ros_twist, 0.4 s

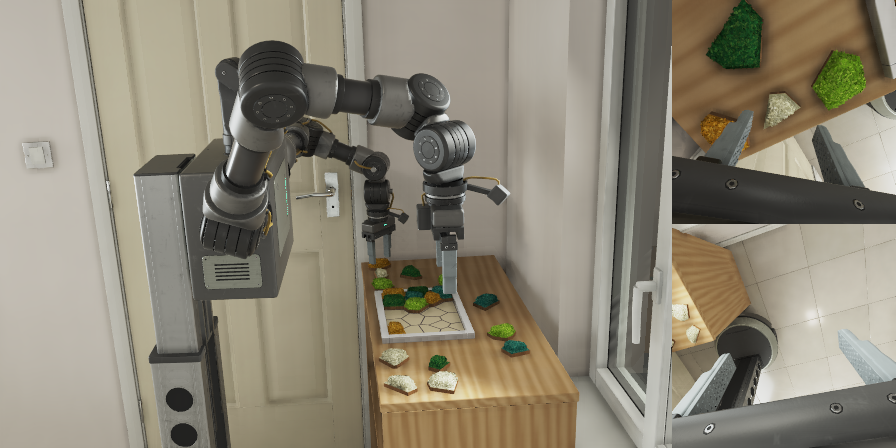R 449 -446 433, 0 0 -100, 0 -100 0, 110. L 342 628 74, 0 0 -100, -62 -79 0, 64. Base. Camera 344 -1633 895, -6 95 -30, 100 4 -5

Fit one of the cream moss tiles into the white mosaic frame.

right_twist: {linear: {x: 0.000, y: 0.000, z: 0.000}, angular: {x: 0.00, y: 0.00, z: 0.00}}
right_gripper: {position: 0.110}
left_twist: {linear: {x: 0.004, y: 0.007, z: -0.061}, angular: {x: 0.00, y: 0.00, z: 0.04}}
left_gripper: {position: 0.046}
cmd_vel: {linear: {x: 0.000, y: 0.000}, angular: {z: 0.000}}
